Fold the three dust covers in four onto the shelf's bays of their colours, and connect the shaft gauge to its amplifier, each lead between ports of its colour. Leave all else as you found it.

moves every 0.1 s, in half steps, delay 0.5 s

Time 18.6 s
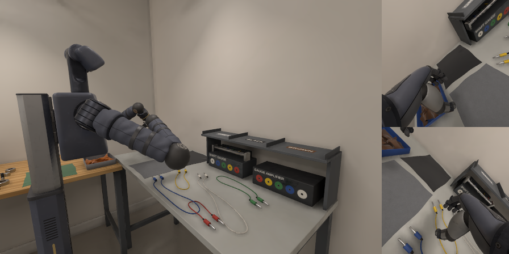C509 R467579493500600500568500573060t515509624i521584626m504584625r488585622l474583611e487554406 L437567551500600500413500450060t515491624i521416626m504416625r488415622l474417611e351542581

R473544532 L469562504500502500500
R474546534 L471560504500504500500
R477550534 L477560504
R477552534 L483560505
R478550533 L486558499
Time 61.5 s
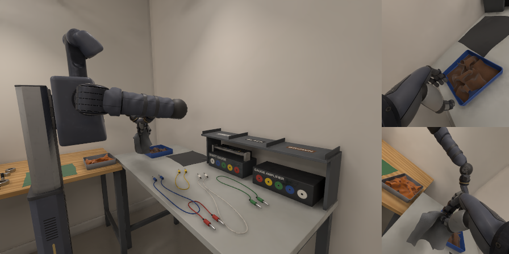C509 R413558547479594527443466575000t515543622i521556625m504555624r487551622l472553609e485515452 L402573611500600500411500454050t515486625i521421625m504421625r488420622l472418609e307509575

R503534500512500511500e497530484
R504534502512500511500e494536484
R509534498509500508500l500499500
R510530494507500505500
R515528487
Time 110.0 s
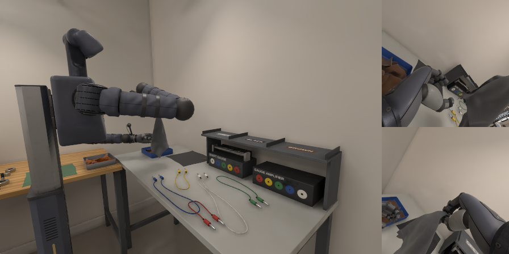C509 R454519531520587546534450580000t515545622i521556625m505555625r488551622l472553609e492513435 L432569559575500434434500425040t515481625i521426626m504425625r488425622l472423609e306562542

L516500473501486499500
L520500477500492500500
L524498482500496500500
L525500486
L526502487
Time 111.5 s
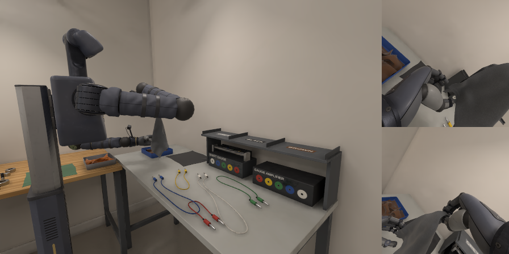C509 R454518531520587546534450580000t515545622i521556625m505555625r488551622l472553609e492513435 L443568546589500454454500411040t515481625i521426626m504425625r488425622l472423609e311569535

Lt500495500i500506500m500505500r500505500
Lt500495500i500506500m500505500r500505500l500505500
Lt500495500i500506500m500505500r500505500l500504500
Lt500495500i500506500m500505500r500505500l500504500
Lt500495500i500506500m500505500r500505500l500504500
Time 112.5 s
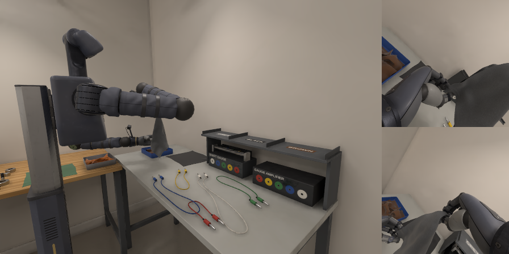C509 R454518531520587546534450580000t515545622i521556625m505555625r488551622l472553609e492513435 L443568546589500454454500411010t516466625i521442626m504440625r488440622l473438609e311568535

Lt500493499i500505498m500505499r500505500l500504500
Lt500492499m500506499r500505500l500505500
Lt501493498m500502499r500504500l500506500
Lt502484495i499507497m500503498
Lt503476492i499511496m501507497
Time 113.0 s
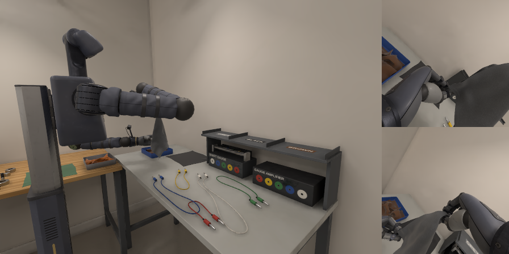C509 R454518531520587546534450580000t515545622i521556625m505555625r488551622l472553609e492513435 L443568546589500454454500411000t515460626i521448626m504447626r488448622l472444609e311568535

Lt503474491
hold
hold
Li496511495
hold
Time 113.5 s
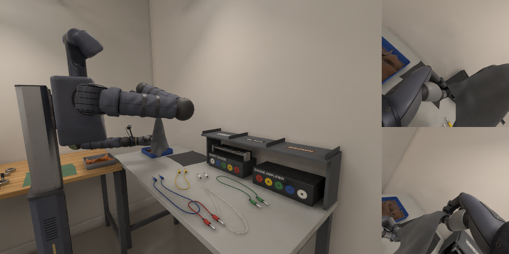C509 R454518531520587546534450580000t515545622i521556625m505555625r488551622l472553609e492513435 L443568546589500454454500411000t514460626i522452625m504450625r487453622l472451609e311568535

hold
hold
hold
hold
R503500497 L498494504505502503500
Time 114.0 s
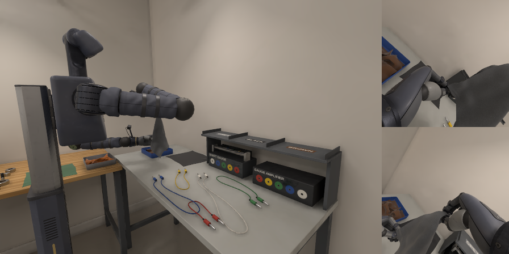C509 R454518531520587546534450580000t515545622i521556625m505555625r488551622l472553609e492513435 L443568546589500454454500411000t514454625i524451625m505451625r488453622l472451609e311568535

R506502495500500503500 L495490510511504506500
R507506493498502504500 L495490512514504509500
R507506493 L494490514516504509500
R509506492500502503500 L494488514516506509500
R510506491498504504500 L494484514518506511500
R510506491498504504500 L494484514518504511500
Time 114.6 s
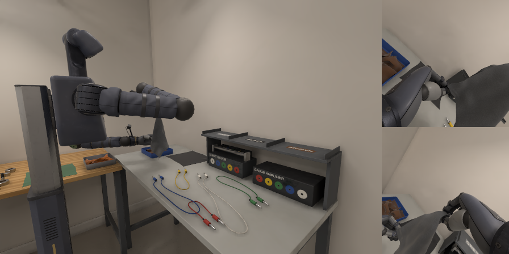C509 R454519531519587546534450580000t515545622i521556625m505555625r488551622l472553609e492513434 L442567547588504452452502412000t514454625i524450625m505451626r488453622l472451609e310565540

R512506492498504504500 L494484514518506511500
R510508494 L494482514521506511500
R510508494500504503500 L492480515522506513500
R510508491498504504500 L491480514522506513500
R510508491498504504500 L489480515522506513500
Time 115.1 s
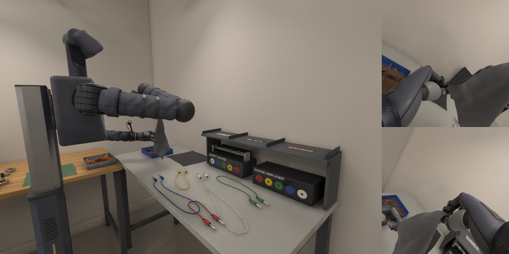C509 R457520528518588544538453579000t515545622i521556625m505555625r488551622l472553609e493515432 L441565550585520451448511415000t514454625i524450626m505451626r488453622l472451609e308551556

R509510492498502504500 L492478515522506513500
R509512492498504504500 L495476515522506513500
R512514492498504504500 L494476514520506514500
R510514494498504504500 L494478511520506514500e506436522
R506510495498502504500 L497482508518506511500e507446517
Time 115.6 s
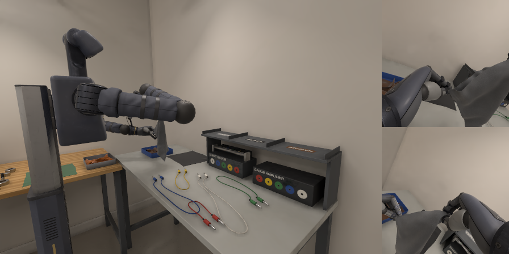C509 R459523526516589543542455579000t515545622i521556625m505555625r488551622l472553609e493516429 L438560554579539452442521422000t514454624i524450626m505451626r488453622l472451609e309533569

R504508496500502503500 L498488507512504508500m500506497e508460512
R504506496 L498492504510504505500e509464510
R503506497 L500492503508504503500e512464511
R503504497500502503500 L500490506507502505500e508466509
R503504497 L500490503508502506500e509468508
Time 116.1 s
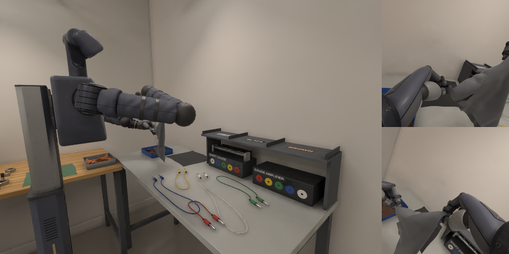C509 R462526525514590541546458578000t515545622i521556625m505555625r488551622l472553609e493518426 L437555558571556457435528429000t514453624i524450626m505451626r488453622l472451609e311516576

R503504497 L500490503510502505500e511464509
R503506497499500501500e499500499 L498490504510502505500e511460506
R503506497499502501500e500502500 L498490504508502506500e511460506
R503506497e500502497 L498490504508502506500e511460503
R501506499500502503500 L498488507511504506500e513454502
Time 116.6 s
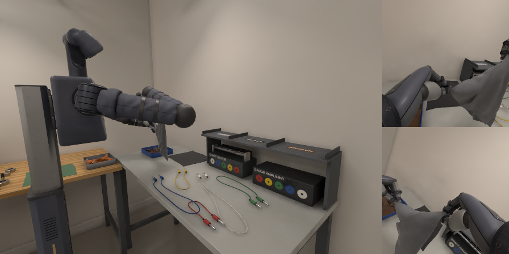C509 R463528524513590541548459577000t515545622i521556625m505555625r488551622l472553609e493519425 L436553559567562460432530433000t514453624i524450626m504451626r488453622l472451609e313507578

R504512499498502504500 L500490508512504505500e513460502
R506512498500502503500 L500494506
hold
hold
R500500500
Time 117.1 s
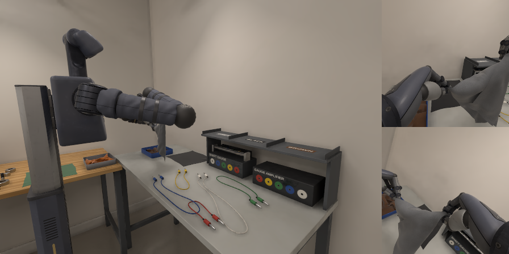C509 R463529523512591540550460577000t515545622i521556625m505555625r488551622l472553609e493520424 L436551561563569464429532438000t514453624i524450626m504451626r488453622l472451609e316496579

hold
hold
hold
hold
hold
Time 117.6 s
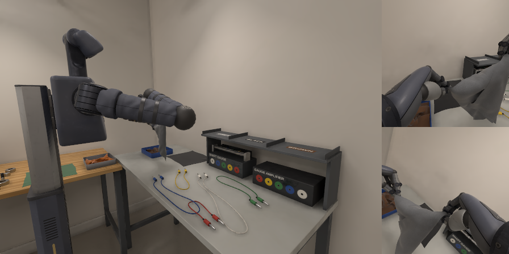C509 R464531523511591540551460577000t515545622i521556625m505555625r488551622l472553609e493521423 L435550562562571465428533439000t514453624i524450626m504451626r488453622l472451609e316494579

hold
hold
hold
hold
hold
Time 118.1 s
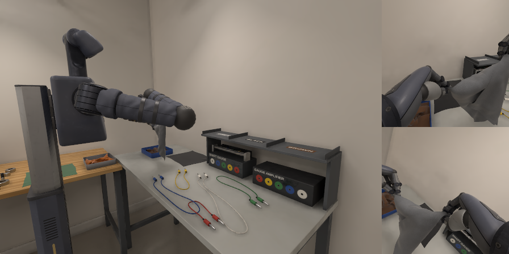C509 R464531523511591540551461577000t515545622i521556625m505555625r488551622l472553609e493521423 L435550561562571465428533439000t514453624i524450626m504451626r488453622l472451609e316494579

hold
Rt501505498i500495498m500500499r499503500l499503501
Rt500489502i500507501m499510501r499512501l498511502
Rt500474503i500518501m499519501r500523501l498523501
Rt500470503i500518501m500521501r500524500l501525499
Rt500479501i500516500m500514500r501516499l502517498
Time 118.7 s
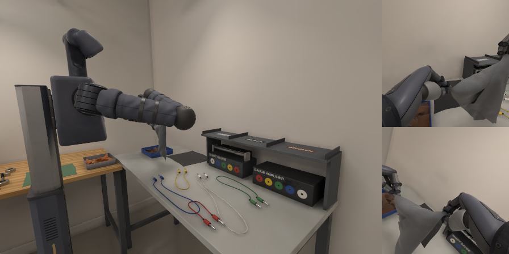C509 R464531523511591540551461577000t515545622i521556625m505555625r488551622l472553609e493521423 L435550561562571465428533439000t514453624i524450626m504451626r488453622l472451609e316494579

Rr500508499
Rm500502500
Rr500501500
hold
hold
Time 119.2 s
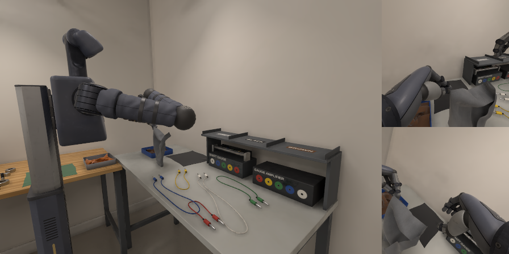C509 R464531523511591540551461577044t515517625i521575626m504577626r487577622l472580610e493521423 L435550561562571465428533439000t514453624i524450626m504451626r488453622l472451609e316494579

hold
hold
hold
R509492484501498501500
R522486467503496503500
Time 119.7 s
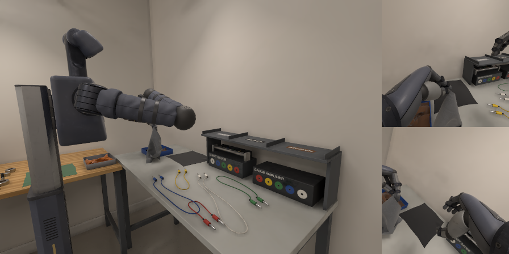C509 R464531523511591540551460577050t515514625i521579626m504579625r487580622l472581609e493521423 L435550561562571465428533439000t514453624i524450626m504451626r488453622l472451609e316494579

R530486455504494502500
R530490449504494502500
R529496448505492503500
R526500451507490505500
R524506449509490508500e484494394
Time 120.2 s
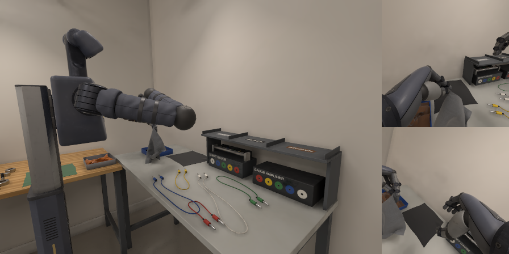C509 R466530520510591540550460577050t515514625i521579626m504579625r487580622l472581609e494521417 L435550562562571465428533439000t514453624i524450626m504451626r488453622l472451609e316494579

R524514449512490511500
R521526449513488512500
R518536452515488511500
R521542454513488512500
R524546460512488511500
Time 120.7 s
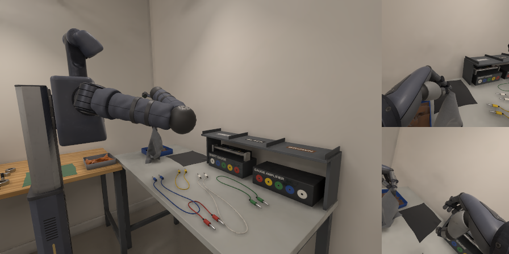C509 R473528508504589546546458578050t515514625i521579626m504579625r487580622l472581609e493520399 L435550562562571465428533439000t514453624i524450626m504451626r488453622l472451609e316494579

R520546466511490509500
R514542471509492508500
R508524482505496506500
hold
hold
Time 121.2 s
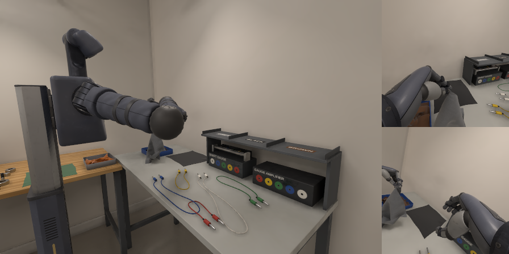C509 R479538495489582557542452577050t515514625i521579626m504579625r487580622l472581609e482518369 L435550561562571465428533439000t514453624i524450626m504451626r488453622l472451609e316494579

hold
hold
hold
hold
R500500500
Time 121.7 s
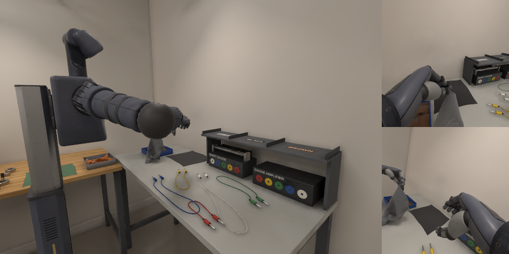C509 R481543491484579560541451577050t515514625i521579626m504579625r487580622l472581609e478516363 L435550561562571465428533439000t514453624i524450626m504451626r488453622l472451609e316494579

hold
hold
hold
hold
hold
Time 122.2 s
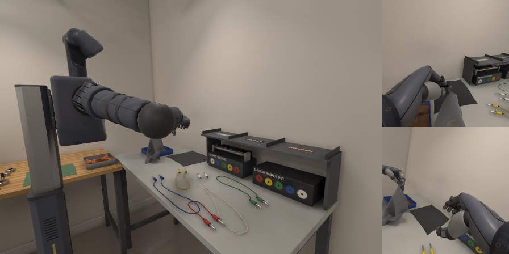C509 R480543491484579559541451577050t515514625i521579626m504579625r487580622l472581609e479516363 L435550561562571465428533439000t514453624i524450626m504451626r488453622l472451609e316494579

hold
hold
hold
hold
hold
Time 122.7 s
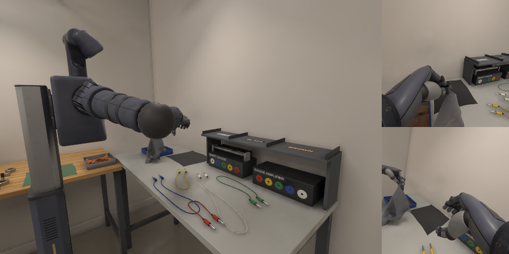C509 R481544491484579559541451577050t515514625i521579626m504579625r487580622l472581609e479516363 L435550561562571465428533439000t514453624i524450626m504451626r488453622l472451609e316494579

hold
hold
hold
hold
hold
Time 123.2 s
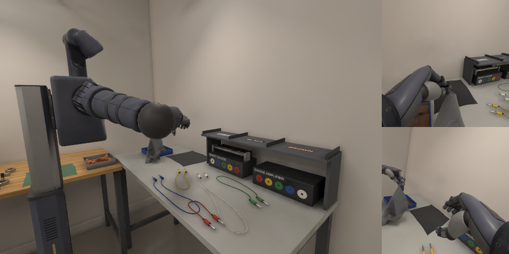C509 R481544491484579559541451577050t515514625i521579626m504579625r487580622l472581609e479516363 L435550561562571465428533439000t514453624i524450626m504451626r488453622l472451609e316494579

hold
hold
hold
hold
hold
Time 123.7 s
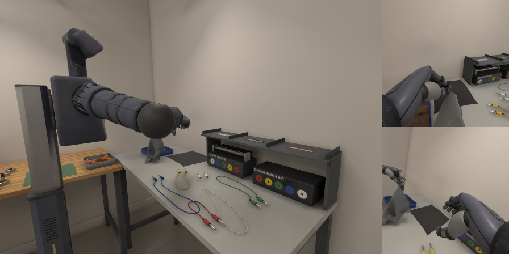C509 R481544491484579559541451577050t515514625i521579626m504579625r487580622l472581609e479516363 L435550561562571465428533439000t514453624i524450626m504451626r488453622l472451609e316494579

hold
hold
hold
hold
hold
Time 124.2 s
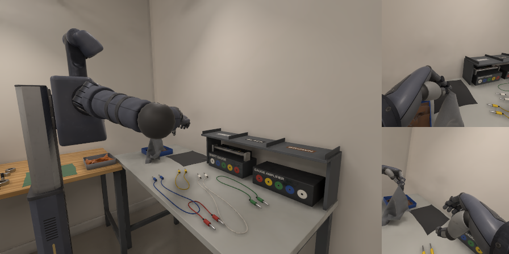C509 R481544491484579559541451577050t515514625i521579626m504579625r487580622l472581609e479516363 L435550561562571465428533439000t514453624i524450626m504451626r488453622l472451609e316494579

hold
hold
hold
L505492490500506500500
L508484479500512497500
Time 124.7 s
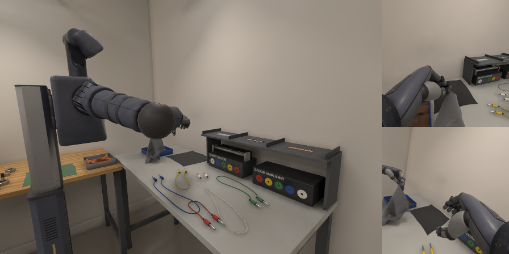C509 R481544491484579559541451577050t515514625i521579626m504579625r487580622l472581609e479516363 L435550561562571465428533439000t514453624i524450626m504451626r488453622l472451609e316494579

L509480474500514497500
L506480471499516496500
L505478469499518496500
L503478470497518497500
L503476470499518496500
L502478469499520496500
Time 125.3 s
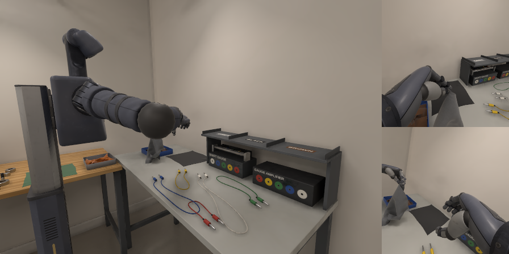C509 R481544491484579559541451577050t515514625i521579626m504579625r487580622l472581609e479516363 L437548558560570461424534444000t514453624i524450626m504451626r488453622l472451609e317493580

L501478467499520496500
L498476470499520496500
L492478467500522497500
L489480464500522500500
L487480461501522501500e497500500
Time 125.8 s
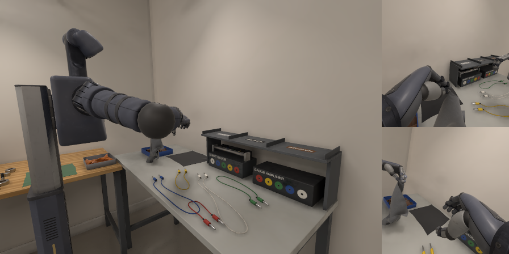C509 R481544491484579559541451577050t515514625i521579626m504579625r487580622l472581609e479516363 L438542549555567451417537457000t514453624i524450626m504451626r488453622l472451609e317493580

L487480461503522500500
L488482465503522500500
L490480471503522500500
L501476483506520498500e510510505
L515470492509518495500e521512508
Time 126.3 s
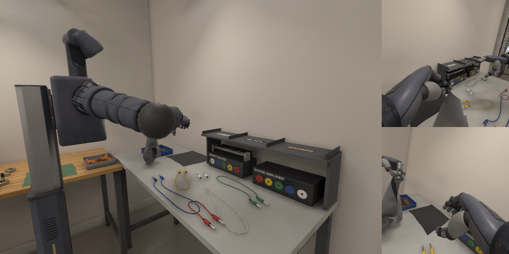C509 R480543491484579559541451577050t515514625i521579626m504579625r487580622l472581609e479516363 L435536539545567441411538475000t514453624i524450626m504451626r488453622l472451609e317494580

L525464504513514494500e529500509
L530458516515508492500
L528458526513502491500
L524464533512496492500
L520470538510492494500
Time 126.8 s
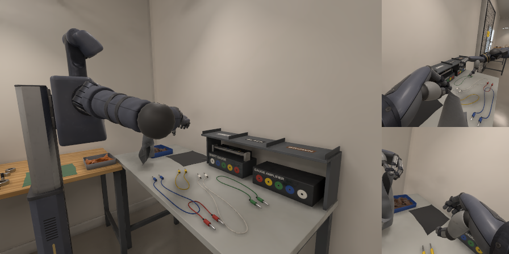C509 R480543491484579559541451577050t515514625i521579626m504579625r487580622l472581609e479516363 L434530533535569437409540494000t514453624i524450626m504451626r488453622l472451609e319496581

L518474538507492496500
L516476536504490496500
L512478535504488496500
L506482534504488496500
L502486536503488497500
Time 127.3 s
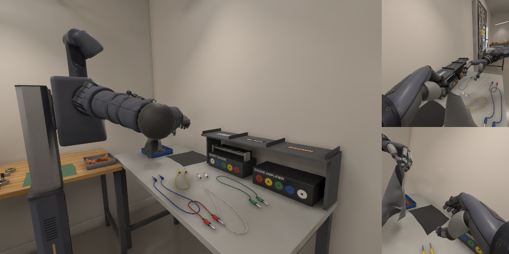C509 R481543491484579559541451577050t515514625i521579626m504579625r487580622l472581609e479516363 L442520541539574445411546500000t514453624i524450626m504451626r488453622l472451609e324493582

L501486534503488497500
L501488531503490497500
L499492520
hold
L500500500
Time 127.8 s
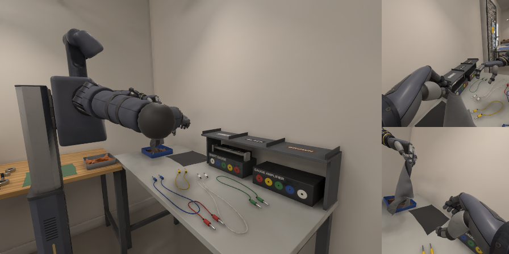C509 R481544491484579559541451577050t515514625i521579626m504579625r487580622l472581609e479516363 L445515550546575453413549493000t514453624i524450626m504451626r488453622l472451609e322491581

hold
hold
hold
hold
hold
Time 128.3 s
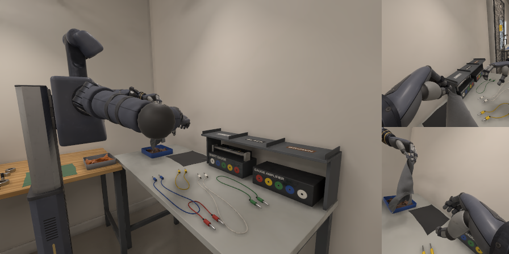C509 R481544491484579559541451577050t515514625i521579626m504579625r487580622l472581609e479516363 L445513555549575456414550490000t514453624i524450626m504451626r488453622l472451609e321491581

hold
hold
hold
hold
hold
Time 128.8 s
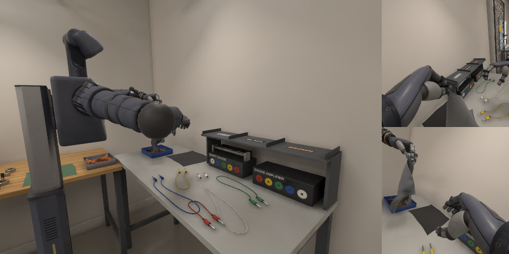C509 R481544491484579559541451577050t515514625i521579626m504579625r487580622l472581609e479516363 L445513555549575456414550490000t514453624i524450626m504451626r488453622l472451609e321491581

hold
hold
hold
hold
hold
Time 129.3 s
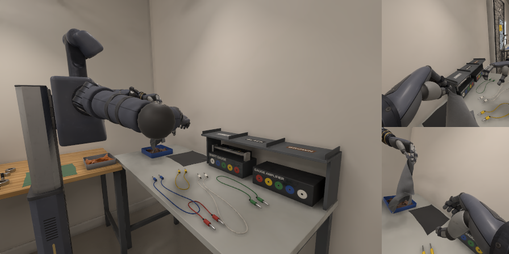C509 R481544491484579559541451577050t515514625i521579626m504579625r487580622l472581609e479516363 L445513555549575456414550490000t514453624i524450626m504451626r488453622l472451609e321491581

hold
hold
hold
hold
hold
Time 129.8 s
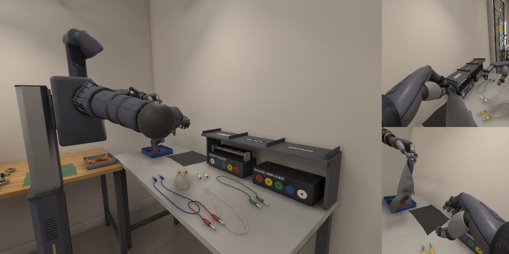C509 R481544491484579559541451577050t515514625i521579626m504579625r487580622l472581609e479516363 L445513555549575456414550490000t514453624i524450626m504451626r488453622l472451609e321491581

hold
hold
hold
hold
hold
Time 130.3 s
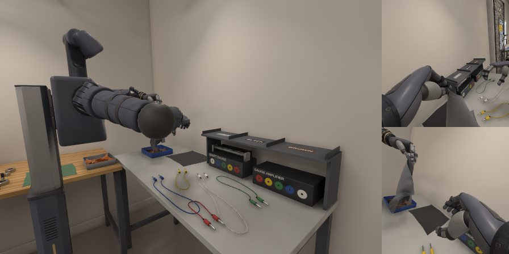C509 R481544491484579559541451577050t515514625i521579626m504579625r487580622l472581609e479516363 L445513555549575456414550490000t514453624i524450626m504451626r488453622l472451609e321491581

hold
hold
hold
hold
hold
